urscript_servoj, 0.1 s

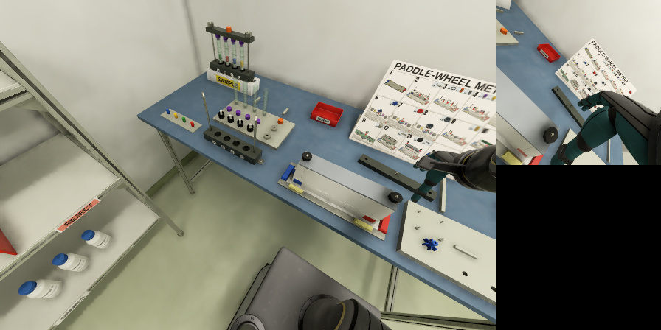R joints 7 -26 3 117 4 52 -5, 392 5 211, 0 0 -100, 100 0 0, 81, tips 13 -10 103, 20 89 104, 5 89 105. Torso joints 451. Base. Head 34 54. Camera 0 200 564, 49 33 -81, 56 -83 0
servoj([0.1230, -0.4554, 0.0604, 2.0477, 0.0776, 0.9078, -0.0840])
rq_move(0)
set_thumb([0.013, -0.010, 0.103])
set_index([0.020, 0.089, 0.104])
set_middle([0.005, 0.089, 0.105])
set_torso([0.451])
set_base([0.000, 0.000, 0.0000])
set_head([0.5982, 0.9380])

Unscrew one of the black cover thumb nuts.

servoj([0.1230, -0.4563, 0.0599, 2.0505, 0.0776, 0.9063, -0.0846])
set_torso([0.426])
set_base([0.000, 0.000, 0.0006])
